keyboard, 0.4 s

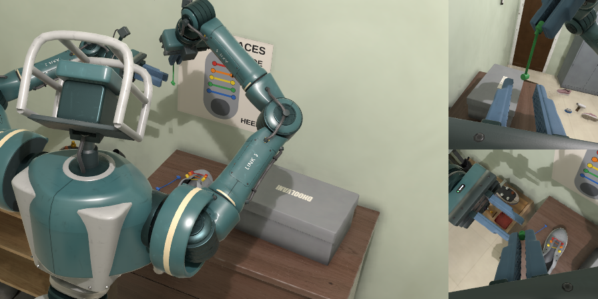R -82 641 1402, -27 79 55, 90 0 43, 8. L -122 713 1429, 92 16 -37, -37 0 -93, 27. Base. Camera 1113, 4 54 84, 100 -7 0

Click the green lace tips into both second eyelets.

R> a1 w1 x3 L> d9 f1 w8 e20 x4
